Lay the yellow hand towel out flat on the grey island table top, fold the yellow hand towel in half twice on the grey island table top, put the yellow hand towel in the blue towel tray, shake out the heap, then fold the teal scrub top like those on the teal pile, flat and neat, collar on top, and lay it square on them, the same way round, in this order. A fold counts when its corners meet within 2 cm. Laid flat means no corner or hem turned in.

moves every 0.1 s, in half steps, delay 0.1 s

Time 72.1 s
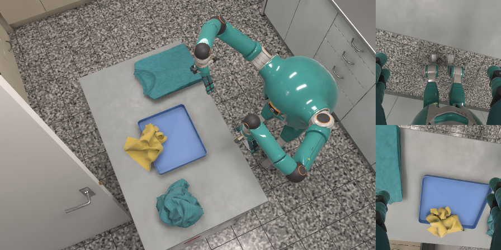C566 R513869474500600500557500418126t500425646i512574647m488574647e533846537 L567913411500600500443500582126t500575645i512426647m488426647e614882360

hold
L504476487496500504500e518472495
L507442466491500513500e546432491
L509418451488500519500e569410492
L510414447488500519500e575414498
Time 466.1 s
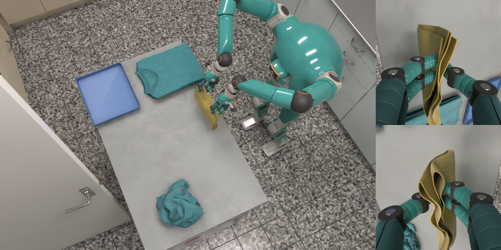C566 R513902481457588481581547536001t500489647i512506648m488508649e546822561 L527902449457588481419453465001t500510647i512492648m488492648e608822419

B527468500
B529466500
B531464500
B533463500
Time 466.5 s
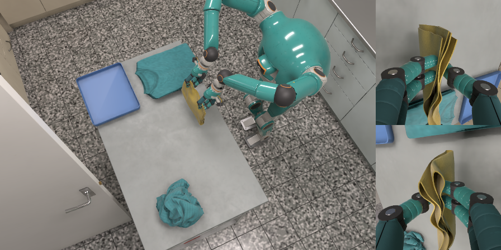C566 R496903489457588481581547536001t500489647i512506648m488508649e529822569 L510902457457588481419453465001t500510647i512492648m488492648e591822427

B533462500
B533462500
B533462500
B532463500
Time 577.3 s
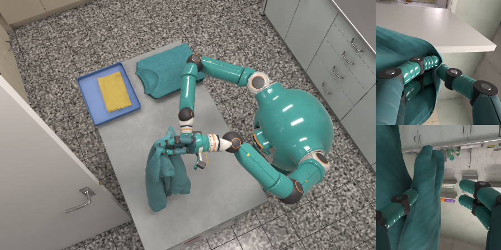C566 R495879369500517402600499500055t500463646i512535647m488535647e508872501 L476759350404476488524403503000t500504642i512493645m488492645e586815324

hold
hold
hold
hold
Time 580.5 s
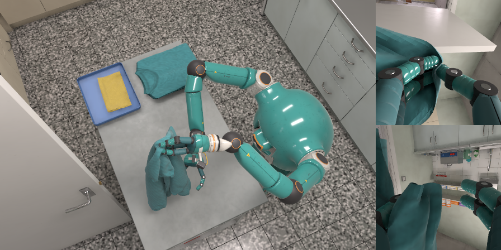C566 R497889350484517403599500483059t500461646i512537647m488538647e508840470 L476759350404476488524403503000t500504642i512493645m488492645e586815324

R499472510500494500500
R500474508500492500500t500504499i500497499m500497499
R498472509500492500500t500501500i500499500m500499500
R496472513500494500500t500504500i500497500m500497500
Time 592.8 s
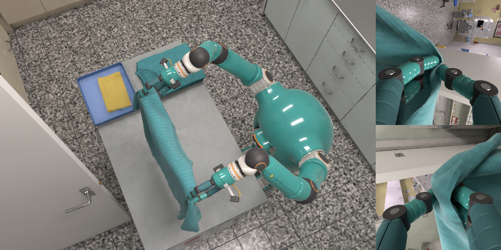C566 R458777405417541463538591516000t500495646i512505647m488504647e528810471 L498776313416540463463409484000t500504642i512493645m488492645e596808323

hold
R501500501
hold
hold
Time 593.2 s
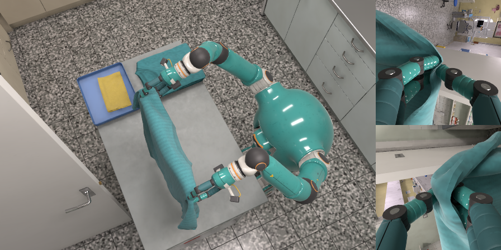C566 R459777405416541463538591516000t500495646i512505647m488504647e529810471 L498776313416540463463408484000t500504642i512493645m488492645e596808323

hold
hold
hold
R500500500
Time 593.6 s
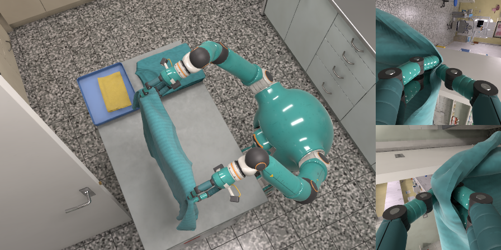C566 R458777405416541463538591516000t500495646i512505647m488504647e528810471 L498776313416540463463408484000t500504642i512493645m488492645e596808323

hold
hold
hold
hold
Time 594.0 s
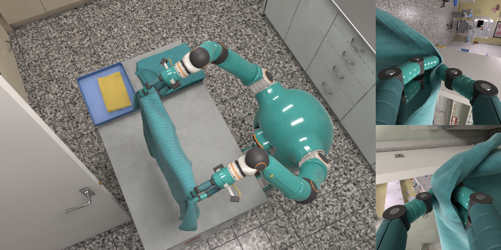C566 R458777405416541463538591516000t500495646i512505647m488504647e528810471 L498776313416540463463408484000t500504642i512493645m488492645e596808323

hold
hold
hold
hold
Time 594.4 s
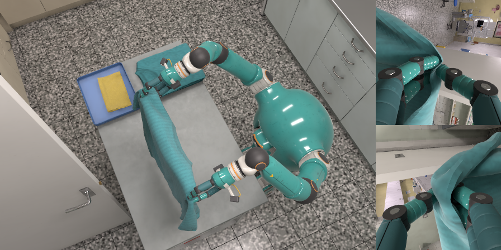C566 R458777405416541463538591516000t500495646i512505647m488504647e528810471 L498776313416540463463408484000t500504642i512493645m488492645e596808323

hold
hold
hold
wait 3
R503508503501500499500 L504508501501500499500
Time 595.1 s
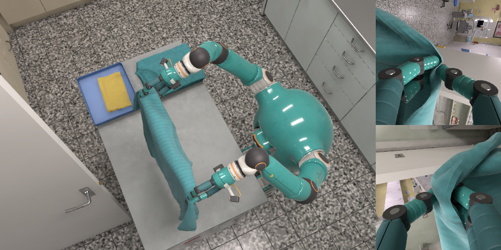C566 R458777405416541463538591516000t500495646i512505647m488504647e528810471 L498776313416540463463408484000t500504642i512493645m488492645e596808323

R525548514505500491500 L526548510504500490500
R549590526508500483500e484526574 L550590519508500483500e544522440
R555604531509500478500 L558602520509500478500
R538568521 L539566514506500484500
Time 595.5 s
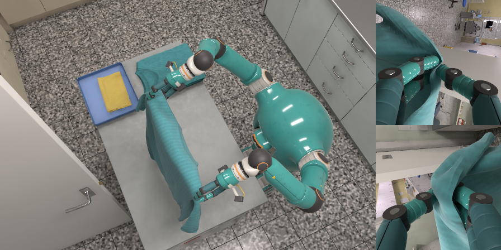C566 R465790409420549465545587520000t500495646i512505647m488504647e526813479 L505789316420548464456412480000t500504642i512493645m488492645e601811316

R509516505 L510516504503500494500
R472452486496500507500 L473454489498502509500
R446402473492500517500 L446404476492502517500
R453410474492500517500 L454412477492500517500
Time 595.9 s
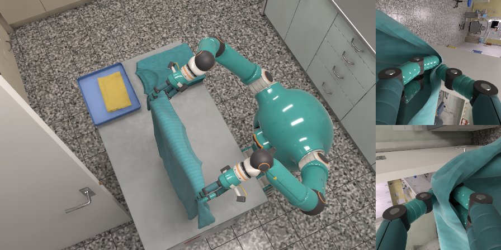C566 R462785407419547464543588518000t500495646i512505647m488504647e527812477 L503784314419547465457411481000t500504642i512493645m488492645e599810317

R501496496500500500500 L503500500499500501500e507496498
R546576518508500485500 L549580520505500486500
R542566519 L545570516506498487500
R491480498499500504500 L493482496500500503500
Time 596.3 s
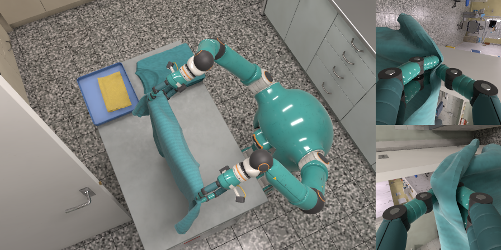C566 R467791409421550465546587520000t500495646i512505647m488504647e526814481 L507791316421550465454413480000t500504642i512493645m488492645e603812313

R449410478491500516500 L448412480494500516500
R462440482495500512500 L462440485
R512530505504500496500e498506526 L513530509501500496500e517506481
R549592526508500483500 L552592526506500484500
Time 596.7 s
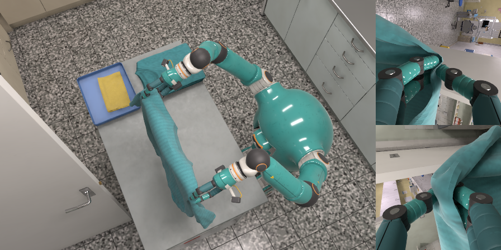C566 R461784406419546464542589519000t500495646i512505647m488504647e527811475 L502784314419546464458411481000t500504642i512493645m488492645e599810318

R551586527506500484500 L552588526506500484500
R525546514 L526544513504500490500
R488486495499500501500 L488484495500500500500
R457426479495500512500 L454422482496500513500
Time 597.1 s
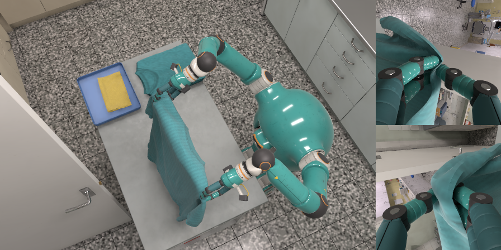C566 R468795410422552465547586521000t500495646i512505647m488504647e525815484 L508795317422552465452415479000t500504642i512493645m488492645e605813311

R452408475494500516500 L448404480492500517500
R471444487 L471442487
R491484498499500504500
L500496500
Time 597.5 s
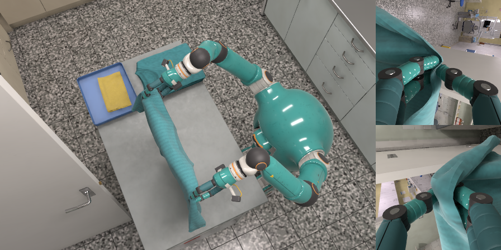C566 R460781406418545464541589518000t500495646i512505647m488504647e528810473 L500780314418545464459411482000t500504642i512493645m488492645e597809321

hold
R500498500499500501500 L500500500500500503500
hold
hold
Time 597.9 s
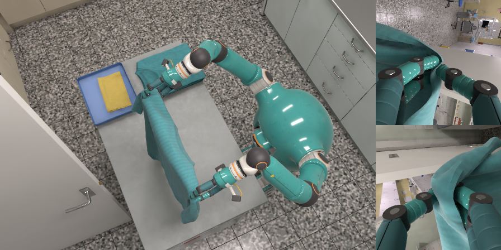C566 R460781406418544463540590518000t500495646i512505647m488504647e528811473 L500780314418544464460410482000t500504642i512493645m488492645e597809320

hold
hold
hold
hold
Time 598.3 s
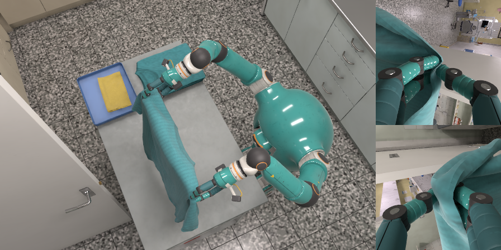C566 R460781406418544463540590518000t500495646i512505647m488504647e528811473 L500780314418544464460410482000t500504642i512493645m488492645e597809320

R500500500
hold
hold
hold
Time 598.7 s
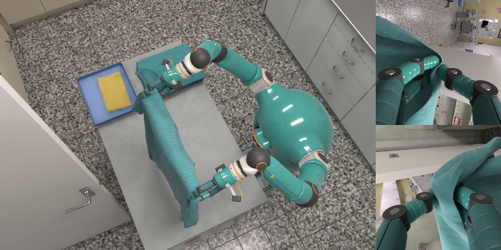C566 R460781406418544463540590518000t500495646i512505647m488504647e528811474 L500780314418544464460410482000t500504642i512493645m488492645e597809320

hold
hold
hold
hold
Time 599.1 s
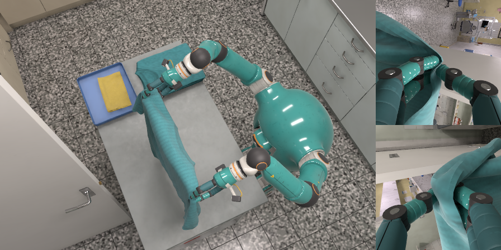C566 R460781406418544463540590518000t500495646i512505647m488504647e528811474 L500780314418544464460410482000t500504642i512493645m488492645e597809320

hold
hold
hold
hold
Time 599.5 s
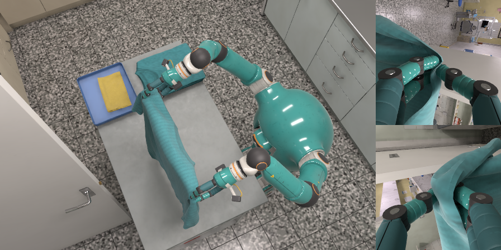C566 R460781406418544463540590518000t500495646i512505647m488504647e528811474 L500780314418544464460410482000t500504642i512493645m488492645e597809320

hold
hold
hold
hold
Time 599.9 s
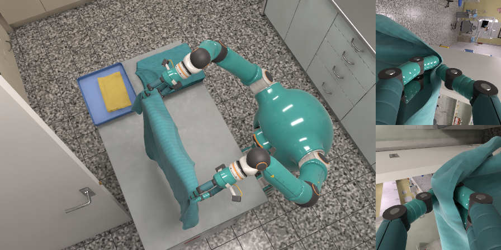C566 R460781406418544463540590518000t500495646i512505647m488504647e528811474 L500780314418544464460410482000t500504642i512493645m488492645e597809320

hold
hold
hold
hold
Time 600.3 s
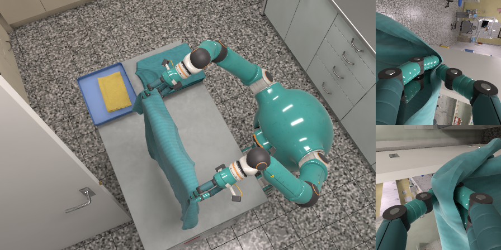C566 R460781406418544463540590518000t500495646i512505647m488504647e528811473 L500780314418544464460410482000t500504642i512493645m488492645e597809320

hold
hold
hold
hold
hold
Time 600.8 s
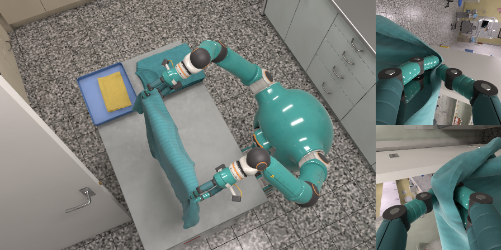C566 R460781406418544463540590518000t500495646i512505647m488504647e528811473 L500780314418544464460410482000t500504642i512493645m488492645e597809320

hold
hold
hold
hold
